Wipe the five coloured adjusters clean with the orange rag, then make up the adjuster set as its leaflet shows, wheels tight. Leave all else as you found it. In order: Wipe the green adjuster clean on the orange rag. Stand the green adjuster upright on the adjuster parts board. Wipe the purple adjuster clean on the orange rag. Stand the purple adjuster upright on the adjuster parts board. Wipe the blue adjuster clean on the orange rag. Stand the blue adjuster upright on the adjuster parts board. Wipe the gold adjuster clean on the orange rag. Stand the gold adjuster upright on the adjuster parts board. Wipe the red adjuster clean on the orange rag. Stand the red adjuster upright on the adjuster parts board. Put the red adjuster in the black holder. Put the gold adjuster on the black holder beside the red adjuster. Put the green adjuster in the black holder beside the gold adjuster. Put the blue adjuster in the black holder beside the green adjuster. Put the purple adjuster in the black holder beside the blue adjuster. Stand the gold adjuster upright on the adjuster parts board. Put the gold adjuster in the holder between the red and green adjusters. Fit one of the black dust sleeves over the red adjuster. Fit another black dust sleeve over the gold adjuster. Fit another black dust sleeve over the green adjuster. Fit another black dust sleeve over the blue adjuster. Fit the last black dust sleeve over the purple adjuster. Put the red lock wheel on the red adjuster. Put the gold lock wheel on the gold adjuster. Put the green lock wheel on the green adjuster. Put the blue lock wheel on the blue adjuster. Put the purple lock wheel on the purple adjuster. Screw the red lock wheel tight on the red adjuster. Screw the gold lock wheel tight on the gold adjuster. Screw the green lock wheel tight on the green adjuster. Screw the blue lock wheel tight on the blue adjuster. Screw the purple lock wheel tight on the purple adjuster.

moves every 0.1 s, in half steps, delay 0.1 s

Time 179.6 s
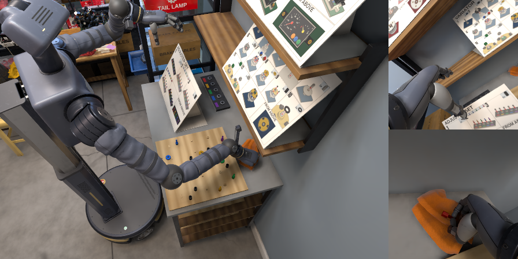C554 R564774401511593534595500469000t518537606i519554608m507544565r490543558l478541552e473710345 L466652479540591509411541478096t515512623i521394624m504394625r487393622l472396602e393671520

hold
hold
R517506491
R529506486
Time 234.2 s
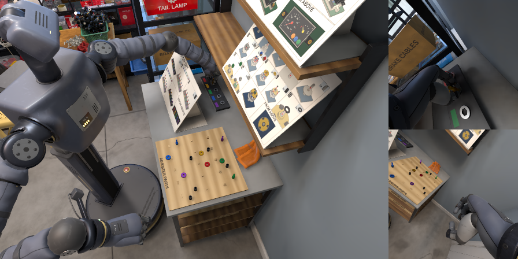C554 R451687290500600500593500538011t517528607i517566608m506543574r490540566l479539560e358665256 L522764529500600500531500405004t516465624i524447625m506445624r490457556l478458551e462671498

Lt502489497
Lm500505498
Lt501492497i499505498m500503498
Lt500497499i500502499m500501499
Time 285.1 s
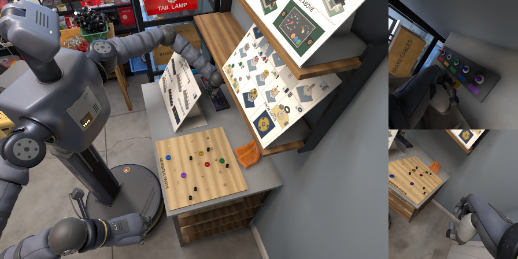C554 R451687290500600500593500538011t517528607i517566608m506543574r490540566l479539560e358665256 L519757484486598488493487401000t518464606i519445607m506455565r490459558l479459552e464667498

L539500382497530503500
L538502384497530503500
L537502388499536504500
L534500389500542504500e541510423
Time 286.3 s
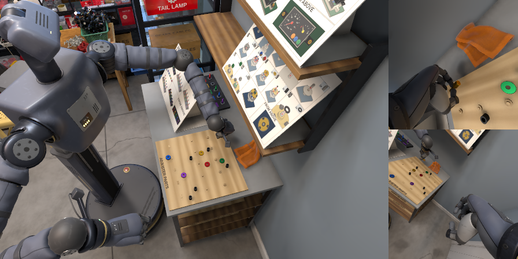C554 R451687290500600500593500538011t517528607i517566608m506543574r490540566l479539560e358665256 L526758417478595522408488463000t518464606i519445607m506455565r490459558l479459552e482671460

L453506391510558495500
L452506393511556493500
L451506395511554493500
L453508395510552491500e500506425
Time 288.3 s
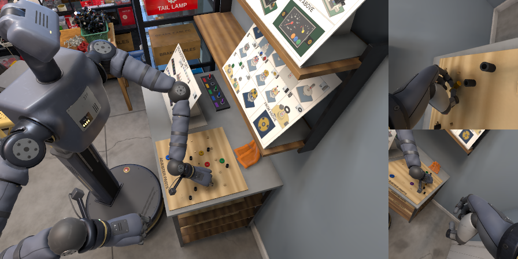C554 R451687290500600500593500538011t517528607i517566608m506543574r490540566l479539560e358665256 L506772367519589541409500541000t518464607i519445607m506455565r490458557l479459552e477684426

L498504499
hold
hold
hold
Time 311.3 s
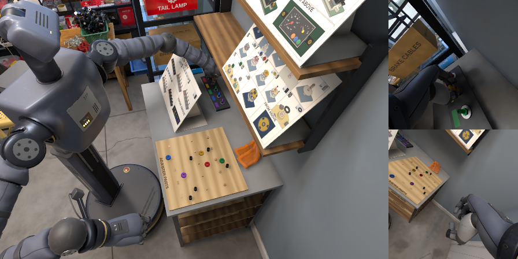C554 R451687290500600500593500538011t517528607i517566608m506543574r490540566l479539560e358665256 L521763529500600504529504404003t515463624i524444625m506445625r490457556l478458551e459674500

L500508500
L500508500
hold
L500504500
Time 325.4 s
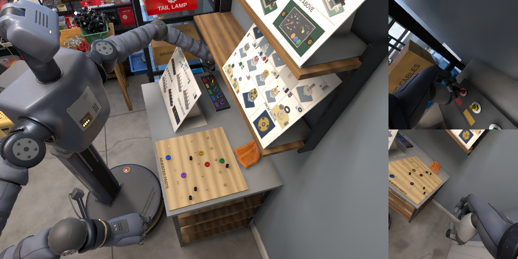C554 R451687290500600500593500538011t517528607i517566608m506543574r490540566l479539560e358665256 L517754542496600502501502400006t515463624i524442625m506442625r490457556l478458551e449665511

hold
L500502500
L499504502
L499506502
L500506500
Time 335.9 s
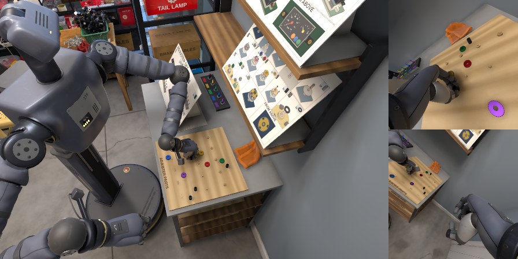C554 R451687290500600500593500538011t517528607i517566608m506543574r490540566l479539560e358665256 L488767396499600500412500453006t515462625i524441626m507442625r490460562l479460555e476688458

L508468503e509478505
L518452509500496500500r500500497l500500498e510472514
L532438516500494500500e510464525
L552438528500490500500e510458531
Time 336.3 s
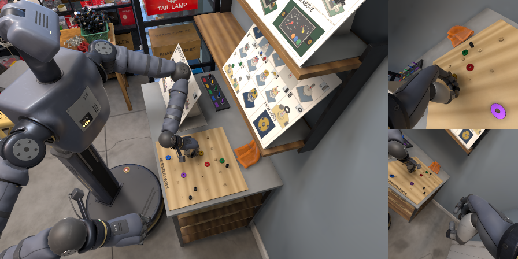C554 R451687290500600500593500538011t517528607i517566608m506543574r490540566l479539560e358665256 L491759398500600500413500451006t515462625i524441625m507442625r490460559l479459553e478682461

L574450538500486500500r499499499l500499499e507458534
L589468548500482500500
L600484558500480500500
L600494569500480500500r500499499
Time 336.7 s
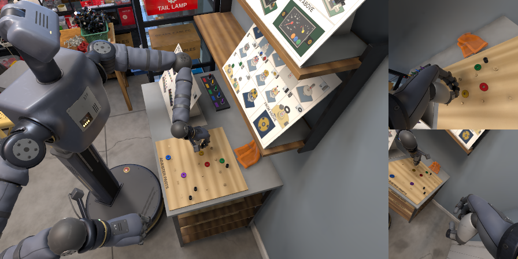C554 R451687290500600500593500538011t517528607i517566608m506543574r490540566l479539560e358665256 L507750406500600500419500442006t515462625i524441625m507442625r490459557l478458552e478675468

L598498576501478498500e497480526
L590498584501478498500t501489497i499506498m499505498r500499499l500500499
L585498589502478501500r500499499
L574498593502478501500t501488496
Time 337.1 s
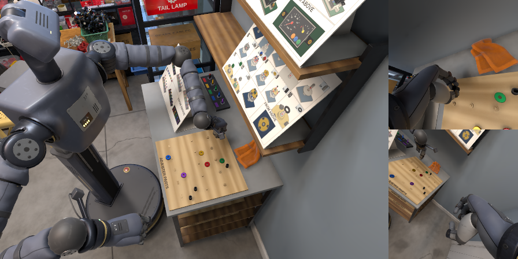C554 R451687290500600500593500538011t517528607i517566608m506543574r490540566l479539560e358665256 L528750423499600500429500430006t515462625i524441625m506442625r490458556l478458551e477672474

L565498594501478498500t502488496
L548500601501476498500e490490528
L525500605501476498500i499507498e484490539
L502498611501476498500e477488551
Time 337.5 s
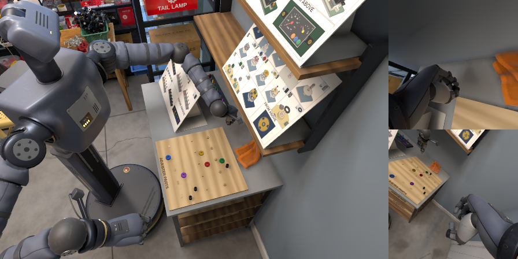C554 R451687290500600500593500538011t517528607i517566608m506543574r490540566l479539560e358665256 L540750444499600501442500418005t515462625i524441625m506442625r490457556l478458551e475671480

L481500615501478498500
L470500617503478499500
L465500617503476499500
L465498617501476498500
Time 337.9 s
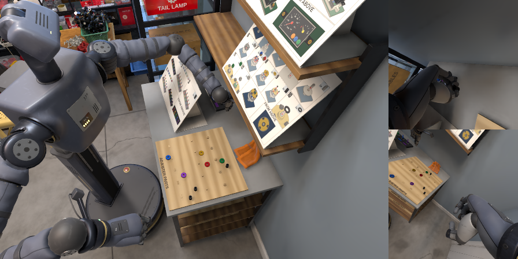C554 R451687290500600500593500538011t517528607i517566608m506543574r490540566l479539560e358665256 L536750468500600502457502410005t515462625i525441626m506442625r490457556l478458551e467668493

L465500617501476498500
L465500617503478499500e459480549
L467498618503478499500
L467498618503478499500
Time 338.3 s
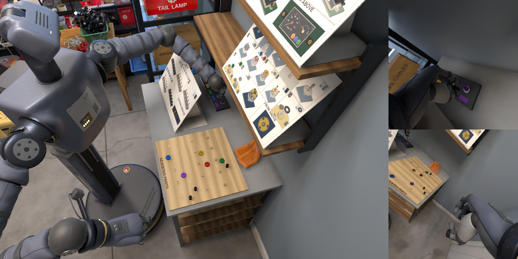C554 R451687290500600500593500538011t517528607i517566608m506543574r490540566l479539560e358665256 L529750493501600503473503404005t515462625i525441626m506442625r490457556l478458551e457665504

L464500617503476499500
L468502610500476500500
L479510603499474502500
L489516583499478504500
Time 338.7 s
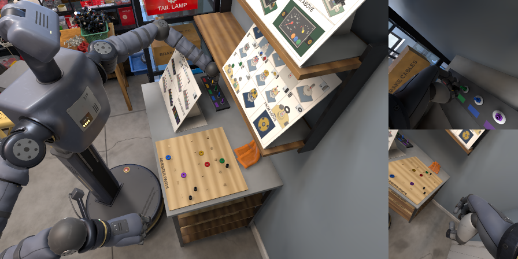C554 R451687290500600500593500538011t517528607i517566608m506543574r490540566l479539560e358665256 L522750518501600503490503401005t515462625i525441626m506442625r490457556l478458551e451664510

L494520557499484504500
L496516533499490502500
L499510515
hold
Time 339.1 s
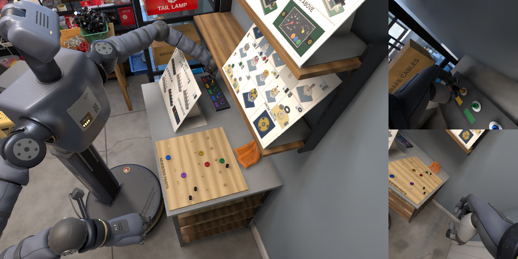C554 R451687290500600500593500538011t517528607i517566608m506543574r490540566l479539560e358665256 L521754529498600502501502400005t515461625i525441626m506442625r490457556l478458551e452665509

L500500500
hold
hold
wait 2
Li498508497m500505497
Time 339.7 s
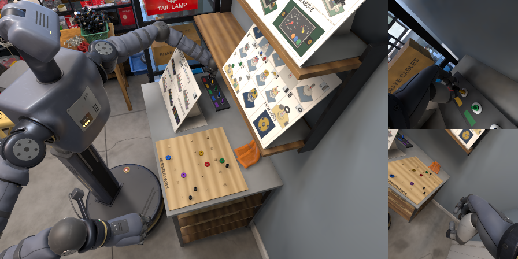C554 R451687290500600500593500538011t517528607i517566608m506543574r490540566l479539560e358665256 L521754529499600502501502400005t515461625i525441626m506442625r490457556l478458551e452666509

hold
hold
L499502497502500494500
L498504493505500491500
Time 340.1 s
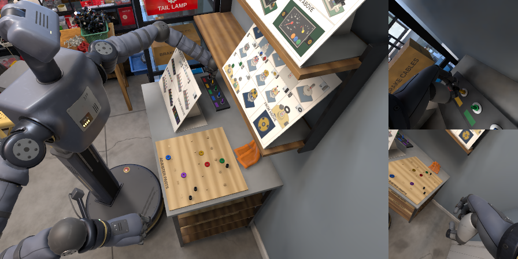C554 R451687290500600500593500538011t517528607i517566608m506543574r490540566l479539560e358665256 L521754529500600503501503400005t515462625i525441625m506443625r490457556l478458551e451665509

L498504495
L498502499501500498500
hold
L500500500
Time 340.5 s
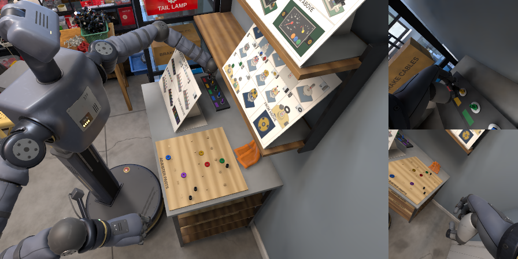C554 R451687290500600500593500538011t517528607i517566608m506543574r490540566l479539560e358665256 L521755528503600505501505400005t515462625i525441625m506443625r490457556l478458551e451666510

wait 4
L499500502
L499502502
L499504502
L500506500
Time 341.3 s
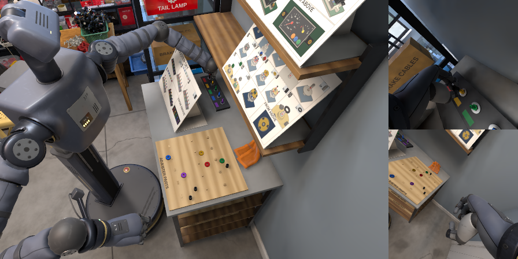C554 R451687290500600500593500538011t517528607i517566608m506543574r490540566l479539560e358665256 L521755528503600504501504400005t515462625i525441625m506443625r490457556l478458551e451666509

L500506500
L500506500
L500504500
hold
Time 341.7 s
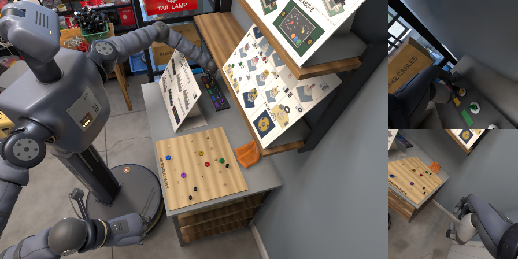C554 R451687290500600500593500538011t517528607i517566608m506543574r490540566l479539560e358665256 L521756529503600505501504400005t515462625i525441625m506443625r490457556l478458551e451666509

hold
Li498508497m500504499
L500500500
hold
hold
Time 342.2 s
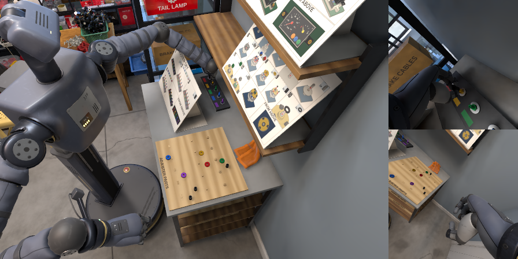C554 R451687290500600500593500538011t517528607i517566608m506543574r490540566l479539560e358665256 L521756529503600505501505400005t515462625i524441625m506443625r490457556l478458551e451666509

L500506500
L500514500
L500520500
L500520500
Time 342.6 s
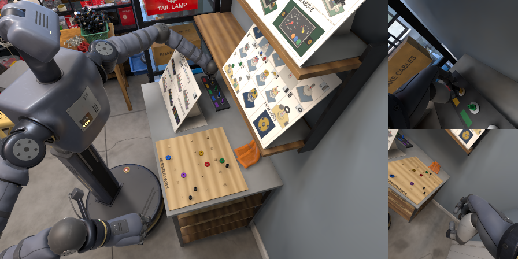C554 R451687290500600500593500538011t517528607i517566608m506543574r490540566l479539560e358665256 L521759528503600504501504400005t515462625i524441625m506443625r490457556l478458551e452668508

L500516500
L498510499
hold
hold
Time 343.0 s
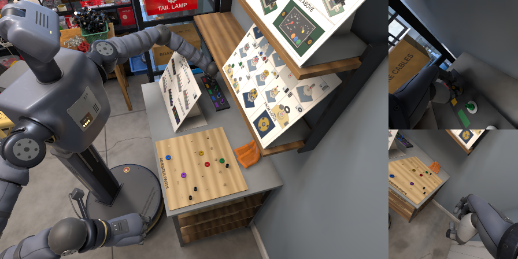C554 R451687290500600500593500538011t517528607i517566608m506543574r490540566l479539560e358665256 L521761529503600505501505400005t515462625i524441625m506443625r490457556l478458551e453669507

hold
Lt501494498i499504499m500502499
Lt500501500i500501500m500501500
Lt500501500i500498500m500498500
L500500500t500502500i500497500m500497500
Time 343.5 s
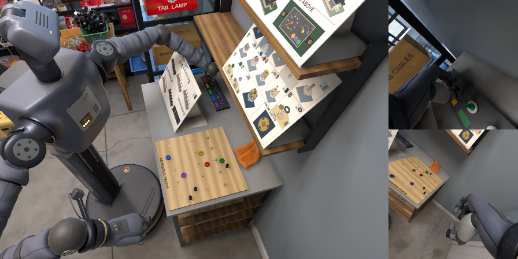C554 R451687290500600500593500538011t517528607i517566608m506543574r490540566l479539560e358665256 L521761529503600505501505400008t514464625i525440626m506442625r490457556l478458551e453669507

Lt500503500i500496500m500495500
Lt500509500i500492500m500492500r500501502l500501501
Li499494500r500503503l501503503
Li499497500r500502506l501502505
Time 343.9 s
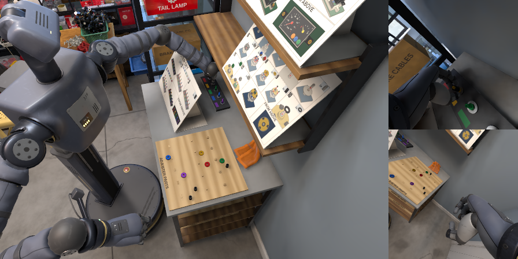C554 R451687290500600500593500538011t517528607i517566608m506543574r490540566l479539560e358665256 L521761529503600505501505400022t514471625i524433625m506434625r490459558l478460552e453669507

Lr500501504l501501503
Li500501500r500500503l500500502
Lt501501500r500500502l500500502
Lr500500502
Lr500500502
Lr500500502l501500502
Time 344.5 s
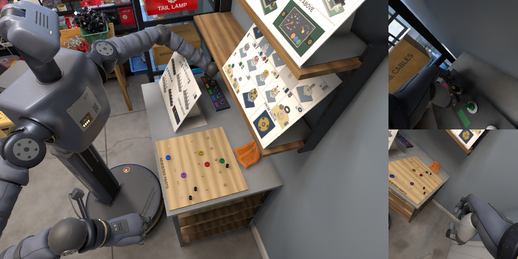C554 R451687290500600500593500538011t517528607i517566608m506543574r490540566l479539560e358665256 L521761529503600505501505400025t515473625i524433625m506433625r490460565l479461558e453669507

Lr500500502
L500498500t500501500i500498500m500499500r500500502
L500494500l500500501
L500486500i500499500e501488503
L500476500
L502464494
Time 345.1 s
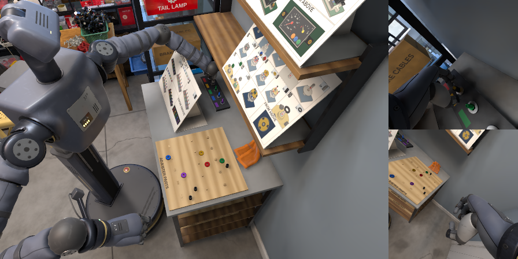C554 R451687290500600500593500538011t517528607i517566608m506543574r490540566l479539560e358665256 L521759528503600505501505400027t515474625i524432625m506432625r490460566l479461559e452667508

L502458488500502500500
L510460467500508500500
L517468442500514500500
L524478417500518500500
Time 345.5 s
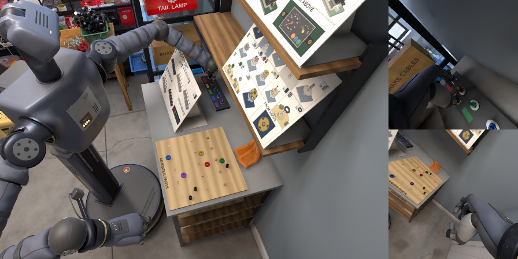C554 R451687290500600500593500538011t517528607i517566608m506543574r490540566l479539560e358665256 L522751524503600505497505400027t515474625i524432625m506432625r490460566l479461559e451664510

L531490398499522502500
L534498389499524502500
L538500386499526502500e538506465
L536500385497526501500e542506460
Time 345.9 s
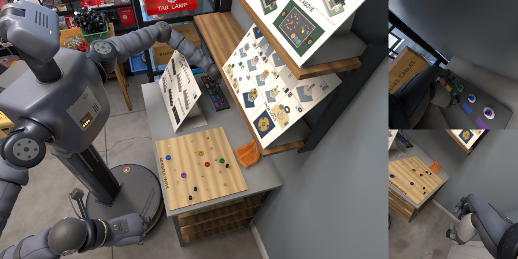C554 R451687290500600500593500538011t517528607i517566608m506543574r490540566l479539560e358665256 L529749502503600504481504402027t515474625i524432625m506432625r490460566l479461559e458665504

L536498385498524499500e544510455
L534500385500524500500
L536500385499526502500
L536500385497526501500
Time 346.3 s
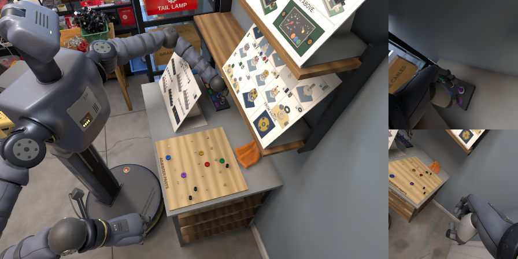C554 R451687290500600500593500538011t517528607i517566608m506543574r490540566l479539560e359665256 L536749477503600503463504407027t515474625i524432625m506432625r490460566l479461559e467668494

L533500386498526499500
L527500386500526500500e538508437
L521498384499524502500e534506436
L511498383497526501500e528508442
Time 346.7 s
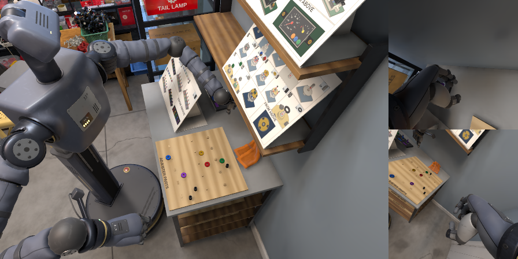C554 R451687290500600500593500538011t517528607i517566608m506543574r490540566l479539560e358665256 L543749453502600502446503416027t515474625i524432625m506432625r490460566l479461559e475670480

L498500384498526499500e524506445
L488500383500526500500e523502442
L481498382499524502500
L478500381499524502500
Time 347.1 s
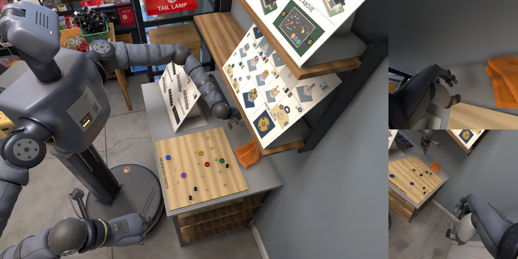C554 R451687290500600500593500538011t517528607i517566608m506543574r490540566l479539560e358665256 L542749428502600501431502428027t515474625i524432625m506432625r490460566l479461559e479671468

L475500382499526502500
L476504387500526500500e510510438
L476512391500524500500e510506433
L480522403499520502500
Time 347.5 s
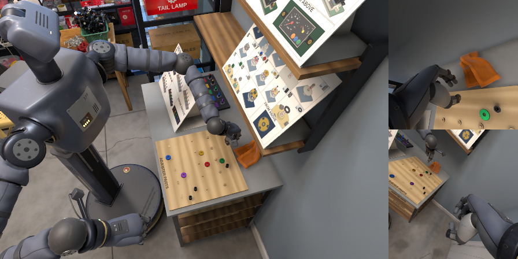C554 R451687290500600500593500538011t517528607i517566608m506543574r490540566l479539560e358665256 L537749403501600500419501442027t515474625i524432625m506432625r490460566l479461559e482674454

L485532420499516502500
L487538442498512499500
L492536463498510499500
L496526482
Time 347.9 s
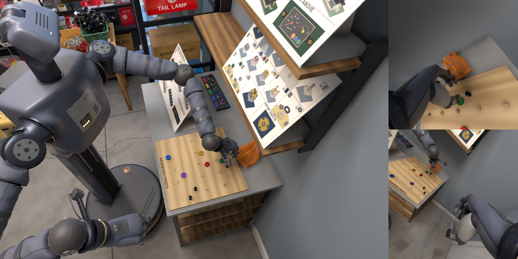C554 R451687290500600500593500538011t517528607i517566608m506543574r490540566l479539560e359665256 L534756387500600500413500451027t515474625i524432625m506432625r490460566l479461559e481679444

L498514493
hold
L500502500
hold
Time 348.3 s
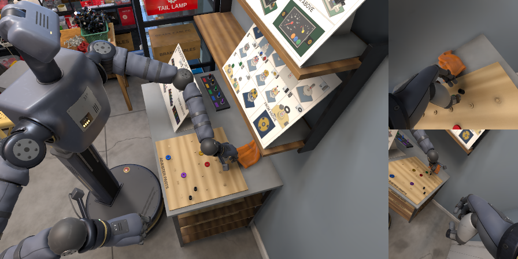C554 R451687290500600500593500538011t517528607i517566608m506543574r490540566l479539560e359665256 L534759385500600500412500452027t515474625i524432625m506432625r490460566l479461559e481680442

hold
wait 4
L499510502
L499520502
L498532499
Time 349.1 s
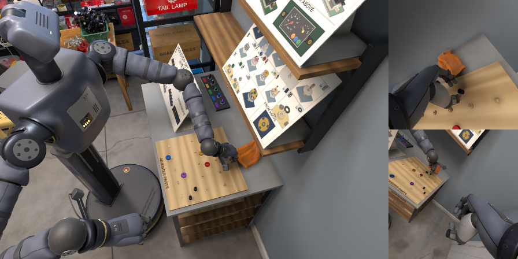C554 R451687290500600500593500538011t517528607i517566608m506543574r490540566l479539560e359665256 L533761386500600500412500452027t515474625i524432625m506432625r490460566l479461559e480681442

L500536500
L500528500
L500516500
hold
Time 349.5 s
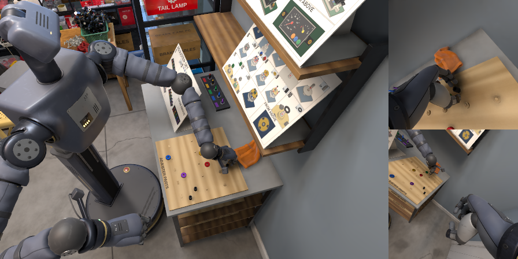C554 R451687290500600500593500538011t517528607i517566608m506543574r490540566l479539560e359665256 L534767386500600500412500452027t515474625i524432625m506432625r490460566l479461559e479684440

hold
hold
Lt500493500i500505500m500505500
hold
Li500506500m500505500
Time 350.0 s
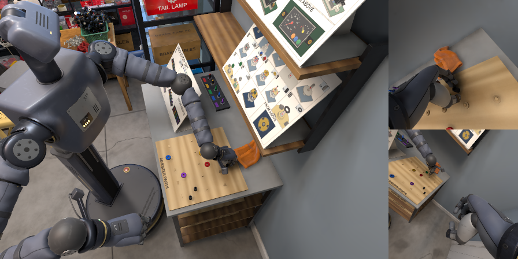C554 R451687290500600500593500538011t517528607i517566608m506543574r490540566l479539560e359665256 L534767386500600500412500452019t515470625i524435626m506435625r490460566l479461559e479685440

Lt500494500i500506500m500505500
Lt500495500i500506500m500505500
Lt500494500i500506500m500505500
Lt500499500i500501500m500505500
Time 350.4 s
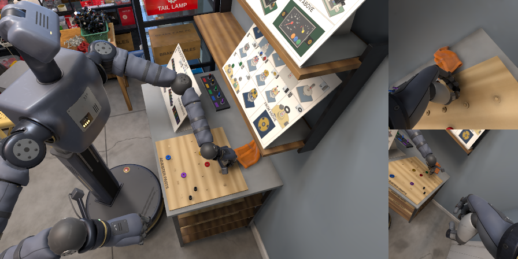C554 R451687290500600500593500538011t517528607i517566608m506543574r490540566l479539560e359665256 L534767386500600500412500452009t515465625i524441626m506441626r490460566l479461559e479685440

Lt500499499m500505500
Lt500494498i499504499m500501499
Lt501489497i499506498m500501498r500500499l500500499
Lm500501498r500500497l501500497
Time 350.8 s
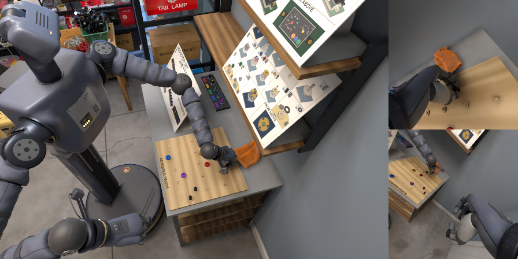C554 R451687290500600500593500538011t517528607i517566608m506543574r490540566l479539560e359665256 L534767386500600500412500452007t515464625i524442626m506443625r490460566l479461559e479684440

Lt501490497i499506498m500504498
Lr500500497
L500498500t500490497i498507498r500500497l500500498
L500494500l500500498
